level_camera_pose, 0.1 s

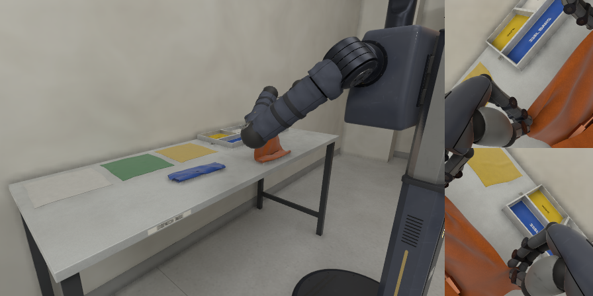R 283 259 1304, 0 100 0, -90 0 43, 0, tips 15 42 123, 23 54 125, 6 53 124, -10 42 56, -22 42 51. L 163 280 1172, 0 100 0, 48 0 -87, 0, tips 15 -40 125, 24 -45 124, 8 -50 126, -10 -42 56, -22 -41 51. Base. Camera 1211, 0 29 96, 100 0 0
R571565576500600500410500543000t500500500i500500500m500500500r500500500l500500500 L541570543500600500548500413000t500500500i500500500m500500500r500500500l500500500 B500500500

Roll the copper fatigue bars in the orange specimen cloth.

R574564573500600500410500543000t502511495i499494498m500495497 L543569541500600500548500412000t501480492i497506497m497510495l501500500
